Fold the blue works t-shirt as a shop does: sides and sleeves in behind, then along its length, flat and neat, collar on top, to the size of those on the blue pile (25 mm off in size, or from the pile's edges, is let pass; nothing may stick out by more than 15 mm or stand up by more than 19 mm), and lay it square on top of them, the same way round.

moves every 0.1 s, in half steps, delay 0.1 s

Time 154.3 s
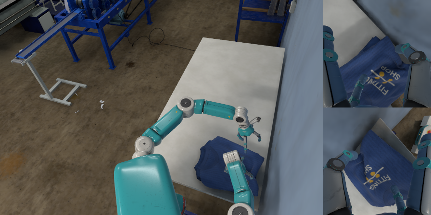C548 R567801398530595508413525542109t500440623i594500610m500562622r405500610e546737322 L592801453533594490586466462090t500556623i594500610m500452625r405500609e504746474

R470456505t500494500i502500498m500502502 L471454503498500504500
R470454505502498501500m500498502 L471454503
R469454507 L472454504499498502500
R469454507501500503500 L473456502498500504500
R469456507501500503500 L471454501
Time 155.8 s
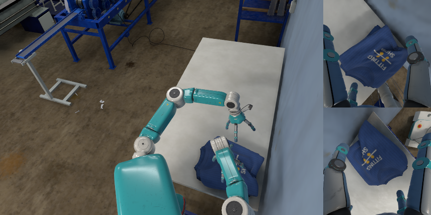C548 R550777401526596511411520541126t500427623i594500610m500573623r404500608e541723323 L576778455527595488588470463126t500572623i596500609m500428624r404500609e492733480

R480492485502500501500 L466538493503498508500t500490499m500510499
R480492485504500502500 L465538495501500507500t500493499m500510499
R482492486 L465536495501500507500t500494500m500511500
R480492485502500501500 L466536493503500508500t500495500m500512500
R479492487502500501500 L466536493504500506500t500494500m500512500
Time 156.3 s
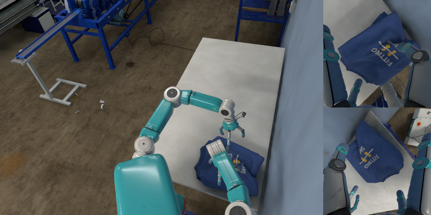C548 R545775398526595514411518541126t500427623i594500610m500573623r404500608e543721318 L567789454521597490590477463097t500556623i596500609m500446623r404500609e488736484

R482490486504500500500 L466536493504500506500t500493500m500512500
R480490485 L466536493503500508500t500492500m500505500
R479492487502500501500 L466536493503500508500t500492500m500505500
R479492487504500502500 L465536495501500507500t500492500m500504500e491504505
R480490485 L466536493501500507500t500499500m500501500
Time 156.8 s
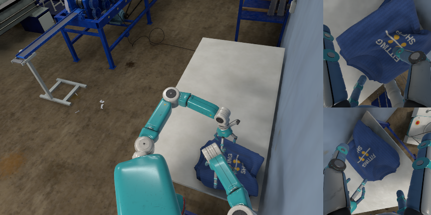C548 R540774394526595517411517542126t500427623i594500610m500573623r404500608e543718315 L558800452514599494591484462073t500546623i596500609m500459623r404500609e485739486

R480490485502500501500 L467536491504500506500t500492499i499500501m500514497r501500501
R482492486502500501500 L466538493504500506500t500497500i500500499m500501500r499500500
R480492485504498500500 L465538495503500508500t500492499i499500500m500510498r501500501
R480492485 L465534495501500507500t500499500i501500499m500495501r500500499
R482492486502500501500 L468534493501500507500i503500497
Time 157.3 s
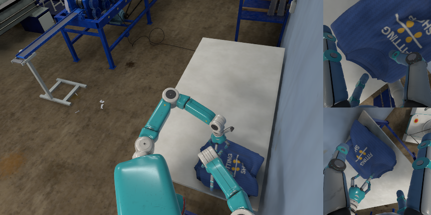C548 R535773391526595520410516542126t500427623i594500610m500573623r404500608e544717311 L549812450508600497592491462057t500538623i594500610m500467622r404500609e484741487

R482492491502500501500 L477532493502500505500i503500497r497500497
R486492492502500501500 L488528493i503500497r497500497
R489492491502500501500 L494526493501500503500
R489492491502500501500 L494526493501500503500r497500497
R489492491 L493526495501500503500
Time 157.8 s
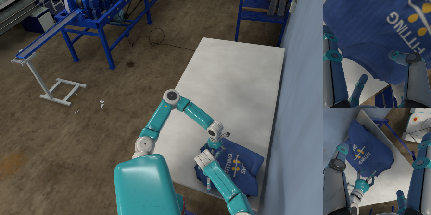C548 R531771388525594522410514542126t500427623i594500610m500573623r404500608e544715308 L544821448503600498592496462061t500537623i594500611m500463623r406500611e485745487

R486492492503500499500 L493524495
R486492492 L493524495501500503500
R489492491502500501500 L491526494
R489492491502500501500 L494526493501500503500
R489492491 L494524493
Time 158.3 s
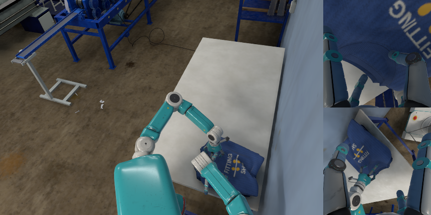C548 R528770386525594524410514542126t500427623i594500610m500573623r404500608e544714306 L542829447501600499592499462061t500537623i594500611m500463623r407500611e487749487

L497514497502500501500
hold
hold
hold
hold
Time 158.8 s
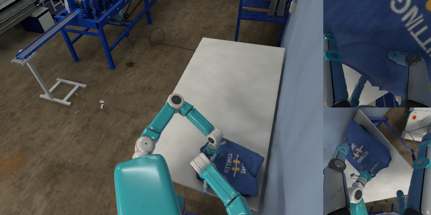C548 R527769385525594524410513542126t500427623i594500610m500573623r404500608e544713306 L541833446500600500592500462061t500537623i594500611m500463623r407500611e488751486

hold
L498500499
L498504499
L497506501
L497504501
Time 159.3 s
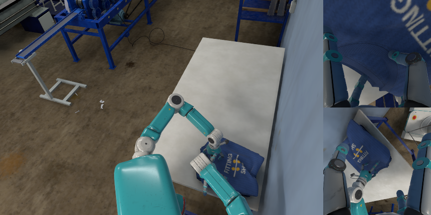C548 R527769385525594524410513542126t500427623i594500610m500573623r404500608e544713306 L541834446500600500592500462061t500537623i594500611m500463623r407500611e489751486

L498506499
L498506499
L498506499
L498506499
L498506499
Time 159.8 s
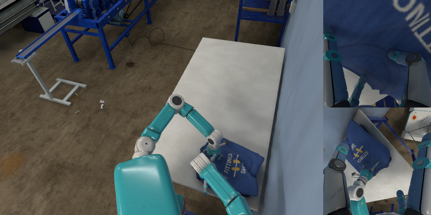C548 R527769385525594524410513542126t500427623i594500610m500573623r404500608e544713306 L541836446500600500592500462061t500537623i594500611m500463623r407500611e489753486

L499504497
L501504498
L500506500
L498506499t500501501
L497506501
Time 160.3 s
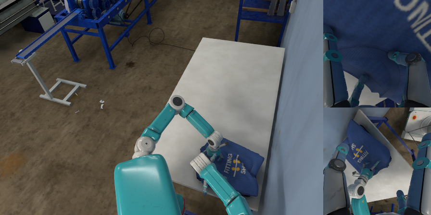C548 R527769385525594524410513542126t500427623i594500610m500573623r404500608e544713306 L541839446500600500592500462061t500536622i594500611m500462623r407500611e489754486

Lt500502501
Lt500503501
hold
hold
Lt500504501
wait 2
Lt500497501i502500498m500505501r497500497
L498504499t500496500m500505500
Lt500496500
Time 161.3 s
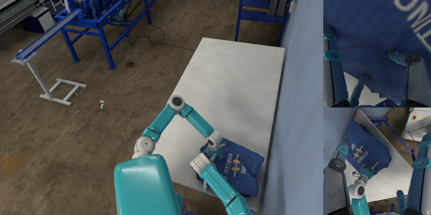C548 R527769384525594524410513542126t500427623i594500610m500573623r404500608e544713306 L541839446501600500592499462061t500536623i594500610m500462623r407500611e489754486

L497506501t500495500m500505500
Lm500505500r497500497
Lt500495500m500505500
Lt500501500m500505500
Lt500501500m500505500
